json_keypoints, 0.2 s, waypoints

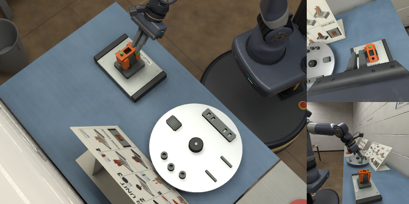R 585 -75 178, 58 16 -80, 27 -96 0, 9. Base. Camera 842 655 1482, -15 -37 -92, -90 44 -2
{"arm": {"points": [515.6, -93.8, 274.0, 580.9, -60.7, 177.9, 588.6, -88.4, 177.9]}, "base": [0.0, 0.0, 0.000]}

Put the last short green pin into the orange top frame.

{"arm": {"points": [513.5, -128.4, 275.1, 579.7, -100.8, 178.3, 584.9, -120.1, 178.5]}, "base": [0.0, -0.1, 0.000]}
